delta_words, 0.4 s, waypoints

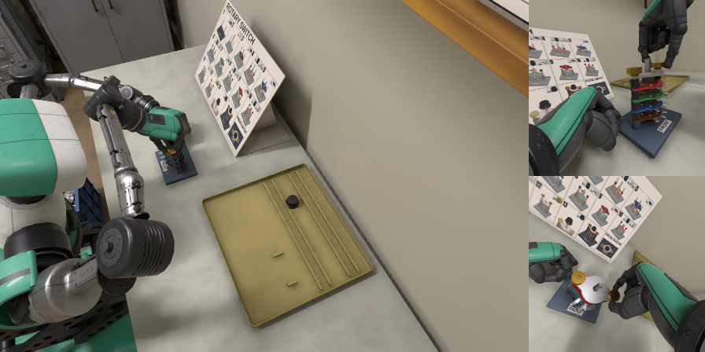R -231 677 569, 0 100 0, 94 0 34, 12, tips 12 28 125, 17 65 125, 6 45 69, -10 42 61, -21 41 56. L -239 782 668, 38 67 -63, -87 49 0, 0, tips 21 -44 80, 18 -45 124, 6 -43 74, -10 -40 67, -22 -39 60. Base. Camera 806, 2 82 58, 100 -2 0

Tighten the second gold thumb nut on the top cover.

R right 0 tipaway 0 close 1t488502500i513498500m500500500r500500500l500500500 L right 0t500500501i499498501r500500500l500500500 B500500500
